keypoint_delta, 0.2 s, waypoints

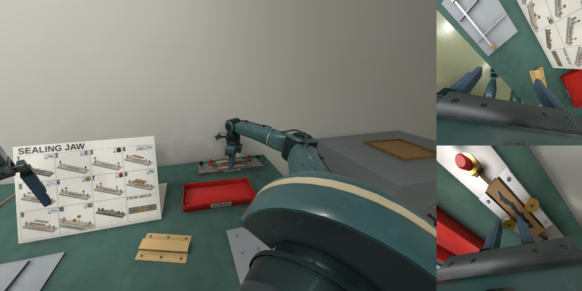R 72 437 631, 1 100 0, 34 0 94, 32. L -378 225 156, 0 100 0, 63 0 78, 110. Base. Head -51 28. Camera 1312, 0 47 88, 100 0 0

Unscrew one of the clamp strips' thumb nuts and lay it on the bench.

R500500501478500513521500484 L500500500 B500500500
